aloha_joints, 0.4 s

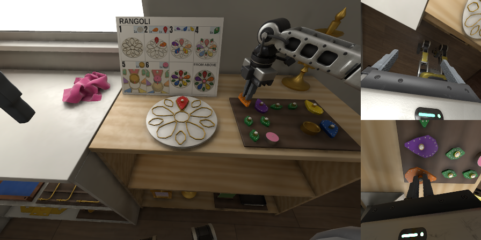R joints 83 53 -77 80 -96 96 -65, 509 -339 62, 0 0 -100, -100 -3 0, 11. L joints 128 60 -85 124 -52 109 -108, 282 219 264, 0 0 -100, 0 -100 0, 110. Torso joints 329. Base. Head -10 46. Camera 119 -14 384, 68 -12 -72, -17 -98 0
[2.228, 1.039, -1.482, 2.156, -0.902, 1.901, -1.891, 1.00, 1.440, 0.927, -1.344, 1.403, -1.672, 1.678, -1.142, 0.10, 0.329, 0.000, 0.000, 0.000, -0.174, 0.804]

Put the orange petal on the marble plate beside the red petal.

[2.228, 1.040, -1.482, 2.156, -0.902, 1.901, -1.892, 1.00, 1.441, 0.922, -1.342, 1.414, -1.671, 1.682, -1.096, 0.00, 0.329, 0.000, 0.000, 0.000, -0.171, 0.803]
